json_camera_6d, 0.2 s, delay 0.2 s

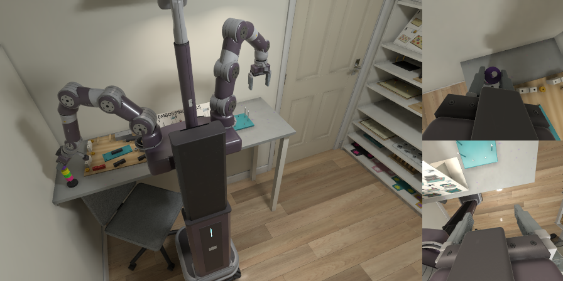R 268 -310 1436, 5 76 65, 94 -26 22, 94. L -796 130 1361, -60 56 57, 11 -65 75, 34. Base. Camera 1094, -5 -76 -65
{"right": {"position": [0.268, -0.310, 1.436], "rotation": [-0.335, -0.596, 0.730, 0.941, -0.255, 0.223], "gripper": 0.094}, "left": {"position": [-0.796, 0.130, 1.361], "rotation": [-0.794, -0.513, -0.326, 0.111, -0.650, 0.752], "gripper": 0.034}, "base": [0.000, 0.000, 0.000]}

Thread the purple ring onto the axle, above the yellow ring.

{"right": {"position": [0.268, -0.310, 1.436], "rotation": [-0.335, -0.596, 0.730, 0.941, -0.255, 0.224], "gripper": 0.094}, "left": {"position": [-0.795, 0.137, 1.368], "rotation": [-0.794, -0.513, -0.326, 0.111, -0.650, 0.752], "gripper": 0.024}, "base": [0.000, 0.000, 0.000]}
